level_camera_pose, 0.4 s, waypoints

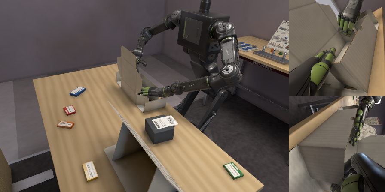R -97 682 1281, -62 71 -33, 45 -2 -89, 0, tips 13 39 124, 19 51 125, 4 52 124, -12 53 121, -28 50 110. L 58 716 1087, -32 92 20, 85 38 -37, 28, tips 54 -106 71, 27 -143 97, 4 -154 102, -15 -131 110, -35 -113 96. Base. Camera 729, 2 53 85, 100 -3 0
R476671570438571467545498411000t500500500i500500500m500500500r500500500l500500500 L514679522468592520585538463028t500500500i500500500m500500500r500500500l500500500 B500500500

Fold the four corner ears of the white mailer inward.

R476672571439572468545498411000t510523490i501486494m501495497r500499499 L515683521465592516584538462030t503503503l501500501
